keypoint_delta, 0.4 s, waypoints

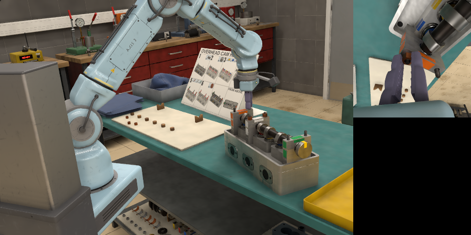R 207 369 1173, 1 100 0, -40 1 -92, 12. Base. Camera 535, -3 32 95, 100 9 0

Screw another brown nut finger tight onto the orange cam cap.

R498501502502500484497500516 B500500500
